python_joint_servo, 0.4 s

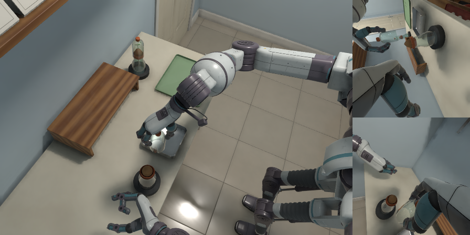R joints 95 8 -67 98 50 -82 36, 677 256 263, 0 0 -100, 72 69 -1, 52, tips 22 21 153, 30 93 154, 6 93 155. L joints 70 93 -70 115 -46 -11 54, 691 537 201, 85 38 -38, -41 91 -1, 46, tips 21 -12 153, 21 -103 155, 8 -54 93. Torso joints 460. Base. Camera 492 674 1130, 16 -52 -84, -90 -43 9
right.servo_j([1.665, 0.141, -1.168, 1.710, 0.873, -1.431, 0.623])
right.gripper.move(0.052)
right.move_thumb(0.022, 0.021, 0.153)
right.move_index(0.030, 0.093, 0.154)
right.move_middle(0.006, 0.093, 0.155)
left.servo_j([1.227, 1.626, -1.226, 2.001, -0.799, -0.184, 0.944])
left.gripper.move(0.046)
left.move_thumb(0.021, -0.012, 0.153)
left.move_index(0.021, -0.103, 0.155)
left.move_middle(0.008, -0.054, 0.093)
torso.move(0.460)
base.move(0.000, 0.000, 0.000)

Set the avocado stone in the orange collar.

right.servo_j([1.664, 0.127, -1.170, 1.701, 0.861, -1.425, 0.627])
right.gripper.move(0.037)
right.move_thumb(0.024, 0.051, 0.146)
right.move_index(0.029, 0.074, 0.150)
right.move_middle(0.006, 0.082, 0.152)
left.servo_j([1.228, 1.626, -1.227, 2.001, -0.804, -0.183, 0.949])
left.move_thumb(0.022, -0.012, 0.153)
left.move_index(0.022, -0.103, 0.155)
